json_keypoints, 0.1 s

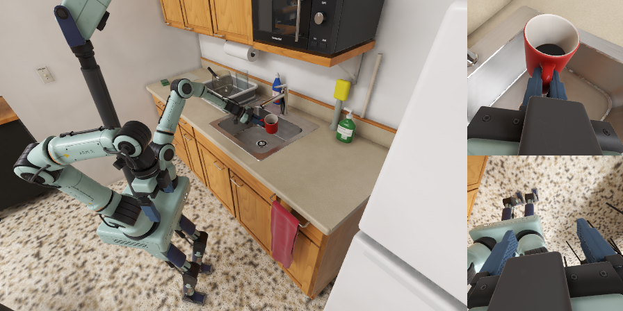R 191 -247 1201, 0 0 -100, 0 -100 0, 94. L 420 564 973, 85 6 -52, -14 -93 -34, 14. Camera 510 -637 1706, -18 76 -63, 98 15 -10
{"right": {"points": [190.9, -246.8, 1320.7, 191.2, -189.8, 1200.8, 191.2, -303.8, 1200.7]}, "left": {"points": [317.7, 556.5, 1035.4, 417.7, 548.4, 967.4, 422.4, 579.9, 978.9]}}

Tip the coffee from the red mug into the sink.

{"right": {"points": [190.9, -247.1, 1320.7, 191.2, -190.0, 1200.8, 191.2, -304.0, 1200.7]}, "left": {"points": [298.6, 582.2, 1010.7, 402.9, 582.8, 950.4, 407.7, 598.3, 962.2]}}
